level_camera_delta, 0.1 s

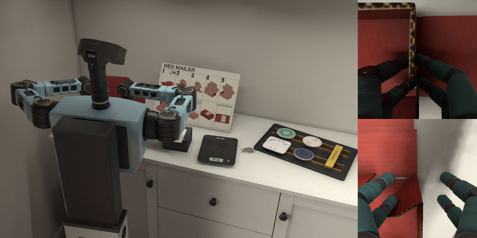R -230 1008 1588, 0 100 0, -15 0 -99, 60, tips 19 -38 131, 19 38 131, -19 38 131, -19 -38 131. L -442 1037 1688, 0 100 2, -99 -1 16, 0, tips 19 1 128, 19 -12 127, -19 -6 130, -19 6 130. Base. Camera 1056, 1 51 86, 100 -1 0

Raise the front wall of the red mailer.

R496500500500500500501t500500500i500500500m500500500r500500501 L499509500498500500500t500488493i500514494m500529481r500470480 B500500500
